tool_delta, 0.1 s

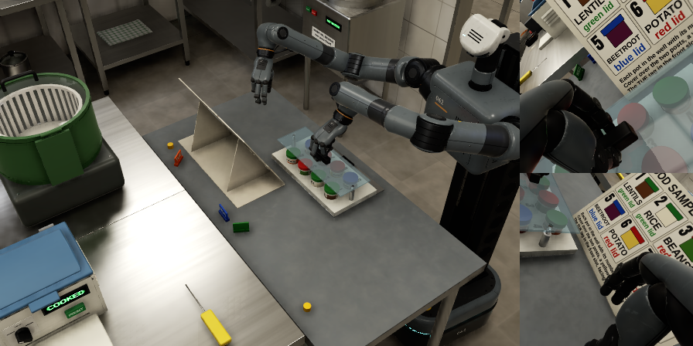R -16 1209 1707, 0 100 0, -33 0 -94, 57, tips 17 9 124, 27 83 124, 6 83 125, -13 40 66. L 168 1242 1411, -1 100 0, 84 1 54, 14, tips 17 -32 123, 25 -63 124, 6 -63 124, -14 -43 56. Base. Camera 1349, -2 68 73, 100 3 0

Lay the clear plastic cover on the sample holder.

R500500500500500500501t500500500i500500500m500500500r500500500 L499500500500500500486t503476491i499514495m500512495r500500500 B500500500
